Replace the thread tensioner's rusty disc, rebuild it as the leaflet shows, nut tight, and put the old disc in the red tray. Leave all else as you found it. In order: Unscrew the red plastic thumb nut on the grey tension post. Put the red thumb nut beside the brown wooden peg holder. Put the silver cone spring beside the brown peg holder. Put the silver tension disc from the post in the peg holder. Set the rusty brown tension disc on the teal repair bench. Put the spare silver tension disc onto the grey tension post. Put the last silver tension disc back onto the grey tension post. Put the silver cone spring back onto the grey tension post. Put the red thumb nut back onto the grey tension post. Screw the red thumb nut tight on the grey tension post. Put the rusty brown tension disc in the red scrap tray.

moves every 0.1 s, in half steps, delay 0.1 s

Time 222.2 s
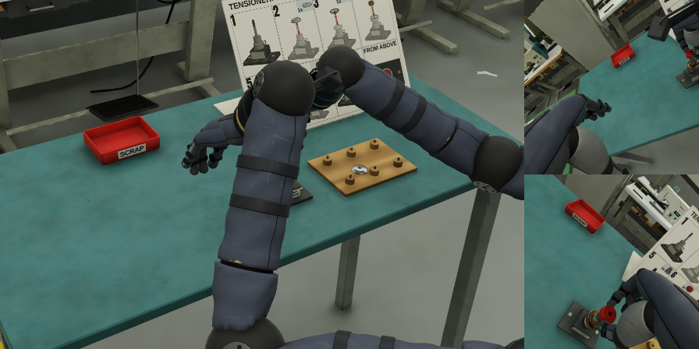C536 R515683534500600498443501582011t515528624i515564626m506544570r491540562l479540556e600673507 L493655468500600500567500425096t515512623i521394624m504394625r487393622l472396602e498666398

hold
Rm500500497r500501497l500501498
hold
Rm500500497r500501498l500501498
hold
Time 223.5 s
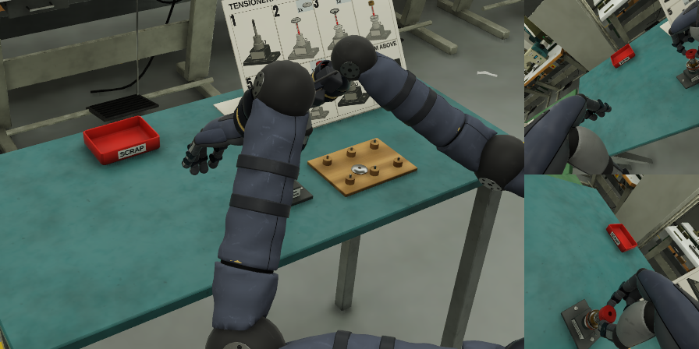C536 R515683534501600498410501543011t516528624i515564626m506545563r490542556l478542551e605674511 L493655468500600500567500425096t515512623i521394624m504394625r487393622l472396602e498666398

R501500502500440503500
R500500500501440502500
R500498500500450500500
R500500500498474501500
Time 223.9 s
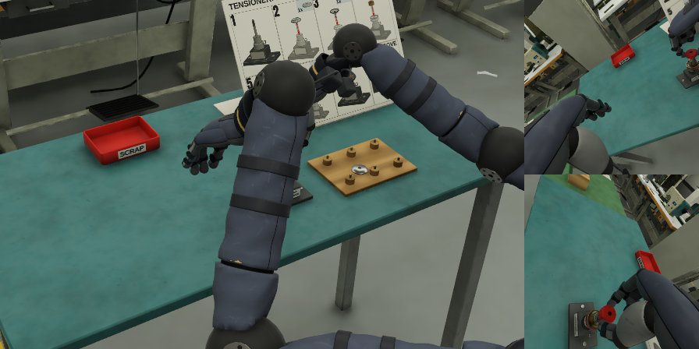C536 R515683534501600499400501499011t516528624i515564626m506545563r490542556l478542551e605671512 L493655468500600500567500425096t515512623i521394624m504394625r487393622l472396602e498666398

hold
R501498502500500500500
hold
R500500500
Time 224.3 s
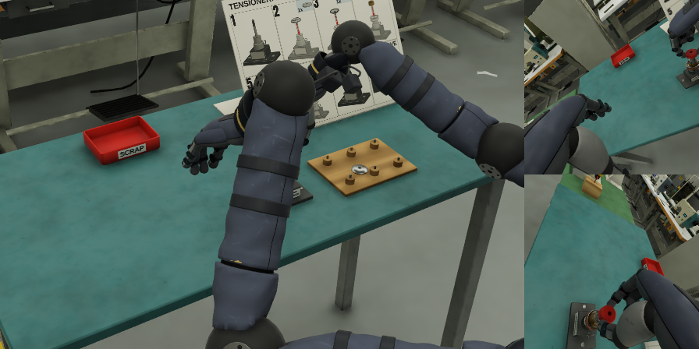C536 R515683534500600498400500492011t516528624i515564626m506545563r490542556l478542551e604669512 L493655468500600500567500425096t515512623i521394624m504394625r487393622l472396602e498666398

hold
R500498500t499513497r499501499
hold
R501496502
hold
R500500500
hold
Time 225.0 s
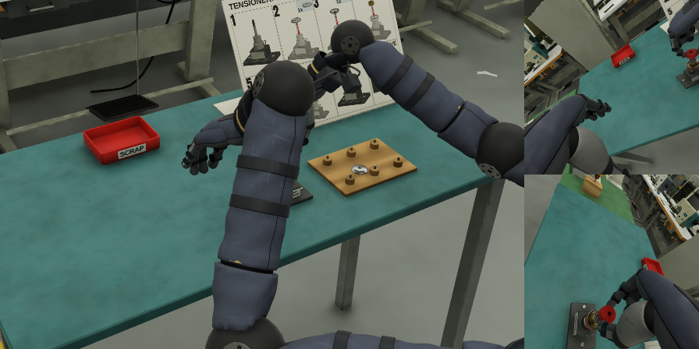C536 R515683534500600498400500492012t516528625i515563626m506545563r490543555l478542551e604669512 L493655468500600500567500425096t515512623i521394624m504394625r487393622l472396602e498666398

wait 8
R501498502t500514496
hold
hold
hold
hold
hold
hold
R500500500t500510498i501490497
Rt500503499i500497499
Rt500499500i500501500
Rt500498500i500502500
Rt500497500i500503500
Rt500496500i500505500m500500501r500500501
Rt499497500m500501503r500499502l500500503
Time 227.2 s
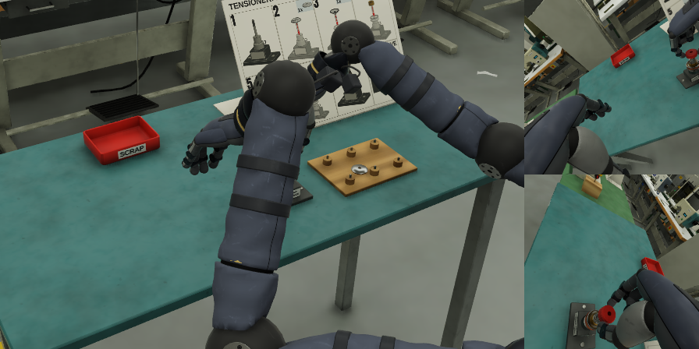C536 R515683534500600498400500492015t516526625i515566626m506545563r490543555l478542551e604669512 L493655468500600500567500425096t515512623i521394624m504394625r487393622l472396602e498666398

Rt499500500i500502500m500498507r500498506l501498505
Rm500498508r500499504l501497506
Rr500499506
Rm500501503r500499505l500500502
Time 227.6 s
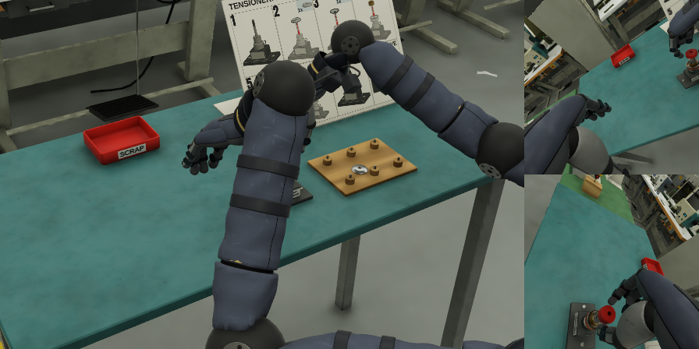C536 R515683534500600498400500492018t515524625i515570626m506543569r490541561l478540556e604669512 L493655468500600500567500425096t515512623i521394624m504394625r487393622l472396602e498666398

Rm500500502l500500502
Rm500500502
Rm500500502r500500501
R500500500500506500500
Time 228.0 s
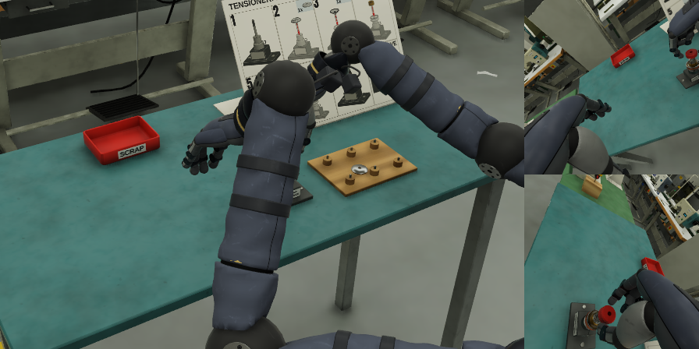C536 R515683534500600498400500492018t515524625i515570626m506543573r490540566l478539559e604669512 L493655468500600500567500425096t515512623i521394624m504394625r487393622l472396602e498666398

R500500500500528500500
R503500500500550500500
R503500500500560500500
R500500500500562497500
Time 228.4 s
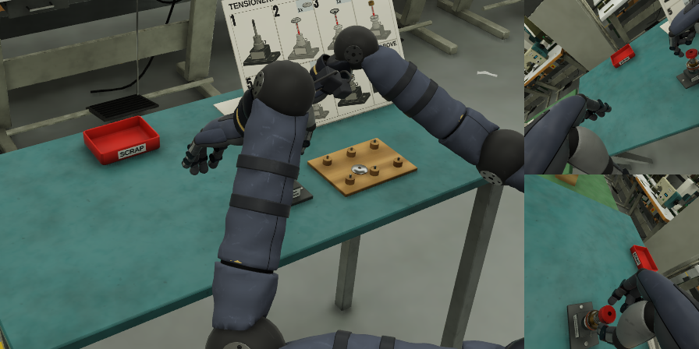C536 R516683534500600498402500518018t515524625i515570626m506544574r490540566l478539559e605673512 L493655468500600500567500425096t515512623i521394624m504394625r487393622l472396602e498666398

R499500498500560497500
R499498498500560500500
R500498500500562500500
R500500500502560499500
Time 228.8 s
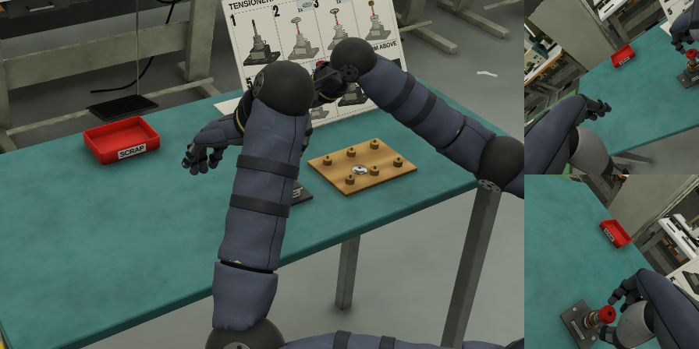C536 R515683534500600498420501560018t515524625i515570626m506544574r490540566l478539559e604675511 L493655468500600500567500425096t515512623i521394624m504394625r487393622l472396602e498666398

R500500500502554499500
R499500498500532500500
hold
R501498502499502498500
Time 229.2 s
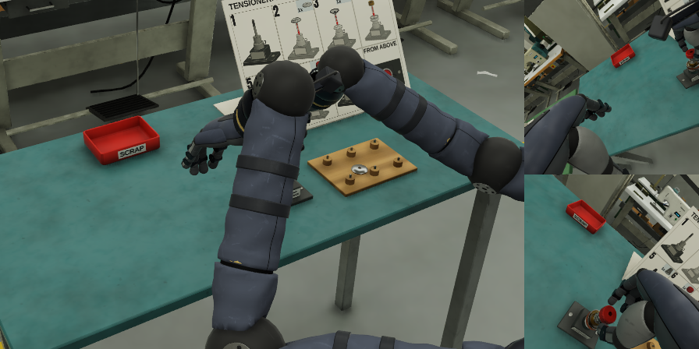C536 R515683534499600498443501582018t515524625i515570626m506544574r490540566l478539559e600673507 L493655468500600500567500425096t515512623i521394624m504394625r487393622l472396602e498666398

hold
hold
hold
hold
Rt500501500i500497500
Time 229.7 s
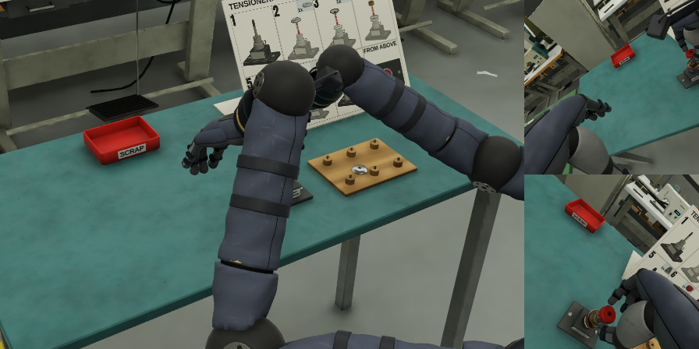C536 R515683534500600498444502583018t515524625i515570626m506544574r490540566l478539559e600672506 L493655468500600500567500425096t515512623i521394624m504394625r487393622l472396602e498666398

Rt500506500i500493500
hold
Rt500505500i500493500
Rt500502499i500496499
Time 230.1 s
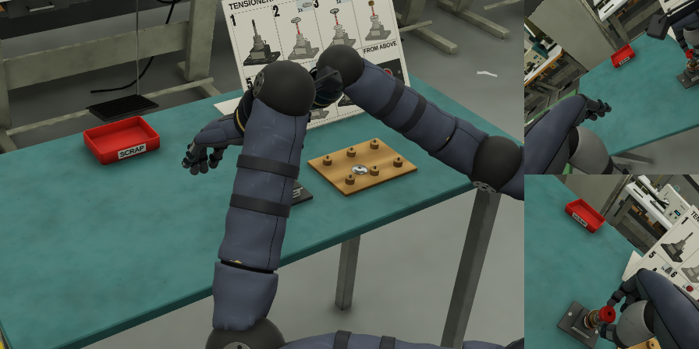C536 R515683534500600498443502582013t515527625i515565626m506544574r490540566l478539559e600672506 L493655468500600500567500425096t515512623i521394624m504394625r487393622l472396602e498666398

Rt500507498i501491497m500500499r500500499l501500499
Rt501512497i502487496m500500497r500500497l501500497
Rt501514496i502486495
R502500499t501514496i502486495m500500497r500500497l501500497
Rm500500497r500500497
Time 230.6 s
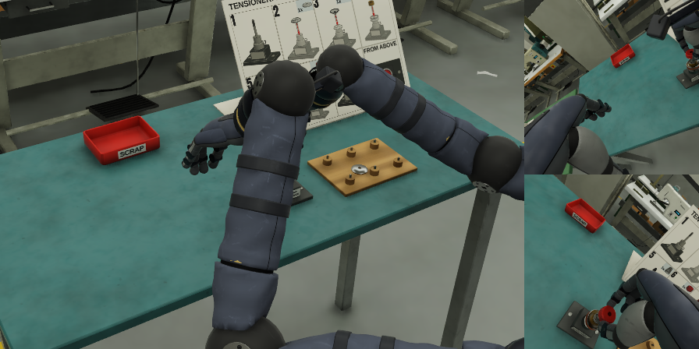C536 R515683534500600498443502582011t515528624i515564625m506544571r490540563l479539556e600672506 L493655468500600500567500425096t515512623i521394624m504394625r487393622l472396602e498666398

Ri502486496m500500497l501501498
Rm500500497r500500497l500500498
hold
Rm500500497r500501497l500500498
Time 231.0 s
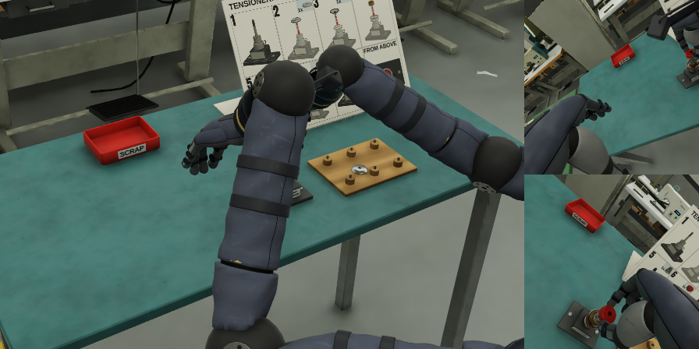C536 R515683534500600498443502582011t515528624i515564626m507544568r490540560l479540554e600673507 L493655468500600500567500425096t515512623i521394624m504394625r487393622l472396602e498666398

hold
Rm500500497r500501498l500501498
hold
hold
R501500502500494500500m500501499r500502499l500501499
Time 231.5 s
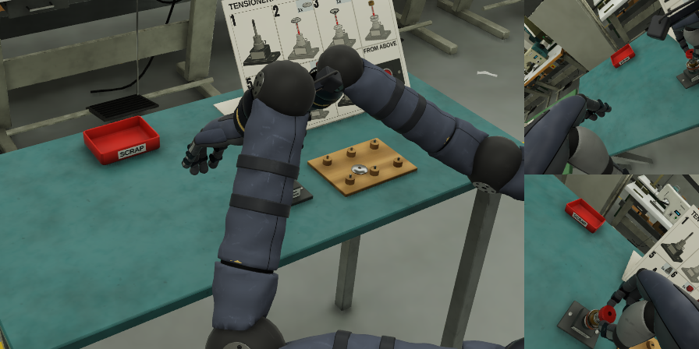C536 R515683534500600498443502582011t515528624i515564626m507544564r490541557l478541551e600673507 L493655468500600500567500425096t515512623i521394624m504394625r487393622l472396602e498666398

R500500500500472500500
R500500500501450502500
R503500500501440502500
R503500500498438501500
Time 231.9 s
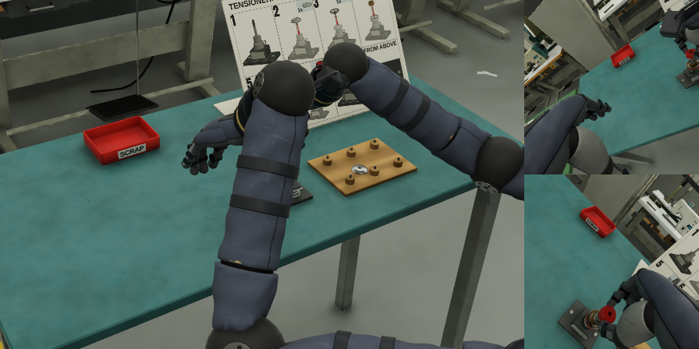C536 R515683534500600498428501569011t515528624i515564626m507545563r490542556l478542551e602674509 L493655468500600500567500425096t515512623i521394624m504394625r487393622l472396602e498666398

R500500500498438501500
R500500500498440501500
R501500502498440501500
R501500502500438500500
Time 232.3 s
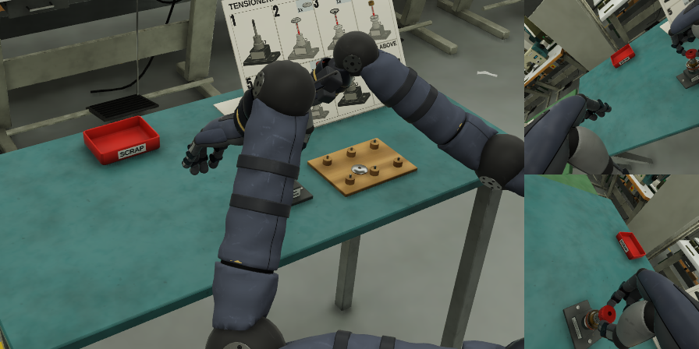C536 R515683534500600498404501529011t516528624i515564626m507545563r490542556l478542551e605674512 L493655468500600500567500425096t515512623i521394624m504394625r487393622l472396602e498666398

R500500500501444502500
R500498500500468503500
hold
hold
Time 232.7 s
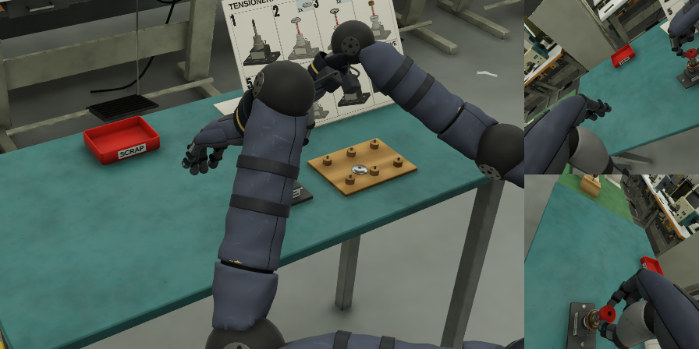C536 R515683534500600498400500492011t515528624i515564626m507545563r490542556l478542551e604669512 L493655468500600500567500425096t515512623i521394624m504394625r487393622l472396602e498666398

R500500500500500500500
hold
R500498500
hold
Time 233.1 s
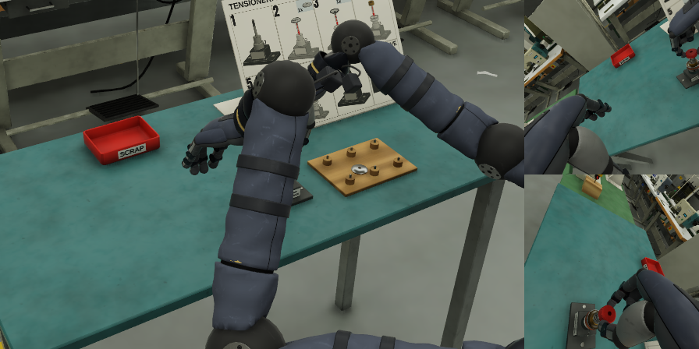C536 R515683534500600498400500492011t516528624i515564626m507545563r490542556l478542551e604669512 L493655468500600500567500425096t515512623i521394624m504394625r487393622l472396602e498666398

R500496500
hold
R500496500
hold
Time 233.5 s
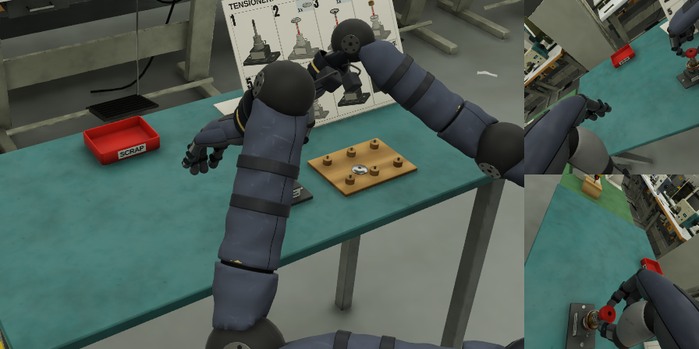C536 R515682534500600498400500492011t515528624i515564626m507545563r490542556l478542551e604669511 L493655468500600500567500425096t515512623i521394624m504394625r487393622l472396602e498666398

hold
R502498499
hold
R500498500
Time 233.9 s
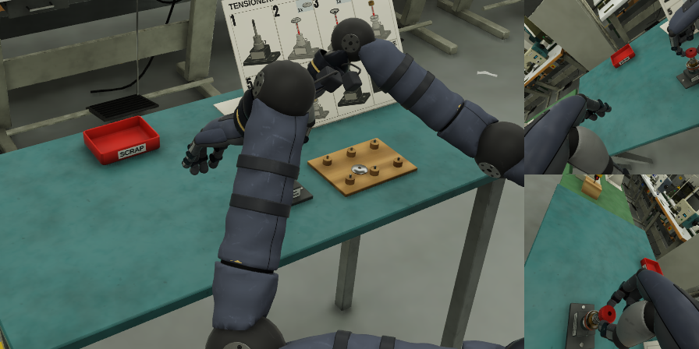C536 R515682534500600498400500492011t515528624i515564626m507545563r490542556l478542551e604668511 L493655468500600500567500425096t515512623i521394624m504394625r487393622l472396602e498666398

R500498500
hold
hold
hold
hold
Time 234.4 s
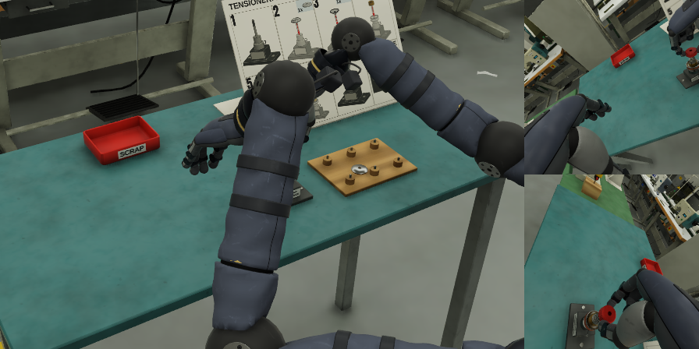C536 R515682534500600498400500492011t515528624i515564626m507545563r490542556l478542551e604668511 L493655468500600500567500425096t515512623i521394624m504394625r487393622l472396602e498666398

hold
R500498500
R500492500t500522493i504476491m500500501l501500501
R501486502t502534486i507466483r499500501e504486505
R505478503t503537484i507463481r499500500e509478511
R510472510m500500499
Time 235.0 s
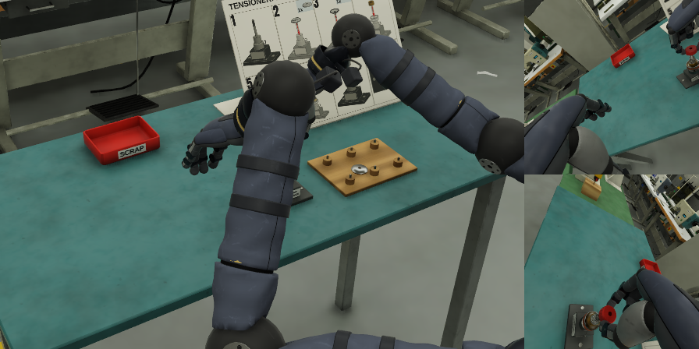C536 R515680534500600498400500492010t514529624i515563625m507545564r490542557l479542551e604667512 L493655468500600500567500425096t515512623i521394624m504394625r487393622l472396602e498667398

R524482524t505537484r500501499
R538496534t507537483
R549506542
R555510549
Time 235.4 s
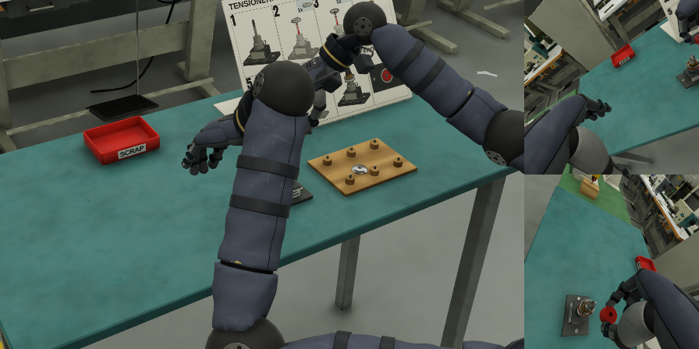C536 R522677539500600498400500492010t511529624i517562625m507545563r490543556l479542551e608665515 L493655468500600500567500425096t515512623i521394624m504394625r487393622l472396602e498666398

R557514552t508530488i504471487l500500499
R561514554t508522493i502478492m500501499r500501498l499501499
R562512555t507518495i501483494
R564510557r500500499
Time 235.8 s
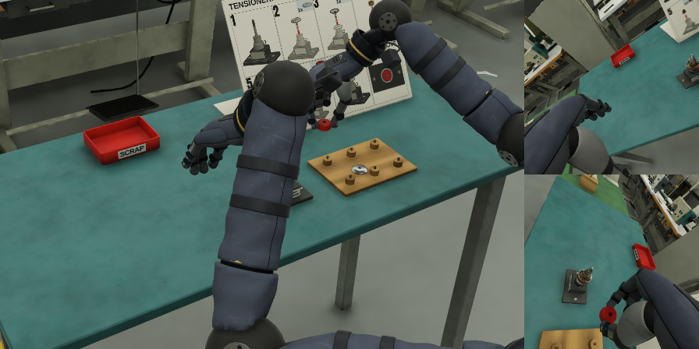C536 R535680551500600498400500492011t514529624i515563626m507545562r490544555l478542550e616670521 L493655468500600500567500425096t515512623i521394624m504394625r487393622l472396602e498666398

R566514557t502518495i503482494r500500501l501500500
R566518557
R566516557t501520494i504481493m500499501
R562516555i504480493
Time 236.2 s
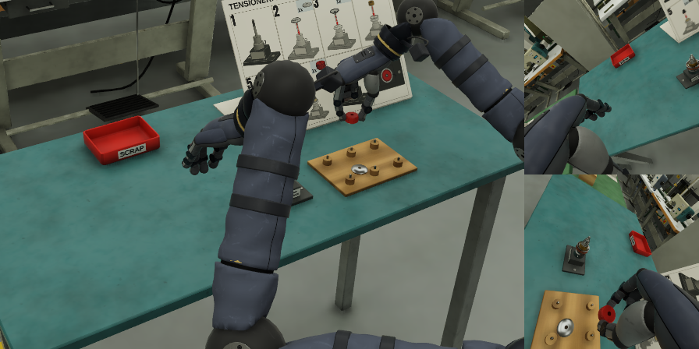C536 R549683564500600498400500492012t517528625i515563626m507546562r490544556l478542550e626673527 L493655468500600500567500425096t515512623i521394624m504394625r487393622l472396602e498666398

R557520552t501521493i503479492
R551528544t501522493i502478492
R536538532i503478491
R522548521t501524492i504477491
